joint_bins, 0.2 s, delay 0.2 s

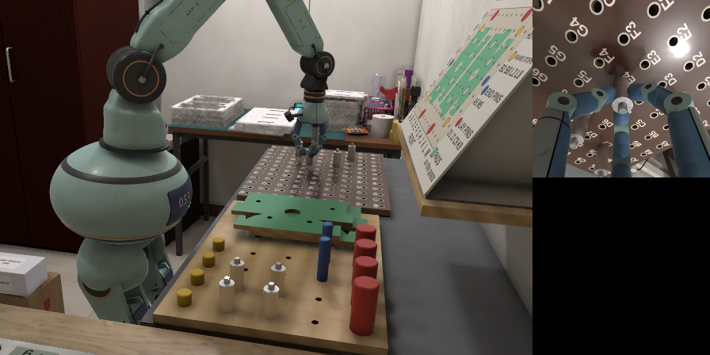R joints -36 33 108 -1 35 -71, 381 294 937, -2 3 -100, -31 95 4, 15, tips 0 -15 146, 15 8 146, -12 7 146. Torso joints 320. Base. Camera 500 -1054 1311, -17 93 -32, 98 19 3

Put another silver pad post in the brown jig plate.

128 128 128 128 128 128 46 128 122 128 132 131 128 123 131 128 128 128 128 128
